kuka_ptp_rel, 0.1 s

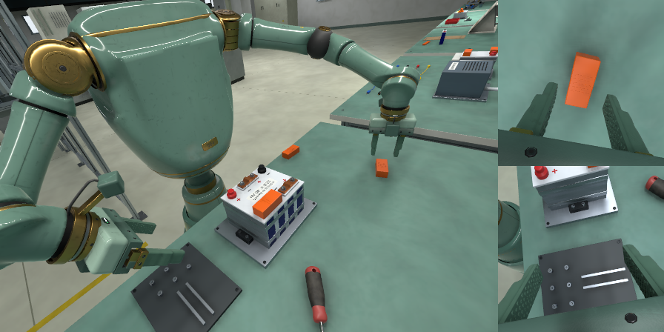R joints 10 46 5 114 133 -126 -18, 362 -289 196, 0 62 -79, 100 0 0, 90. L joints 76 42 -93 60 -119 83 -75, 549 366 75, 0 0 -100, 94 34 0, 52. Torso joints 404. Base. Camera 680 -335 504, -61 55 -57, 73 66 -15

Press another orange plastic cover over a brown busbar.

L: PTP_REL {A1 -0.73, A2 -0.61, A3 0.12, A4 -1.09, A5 0.17, A6 -0.78, A7 -0.14}
L: GRIP(49.4)
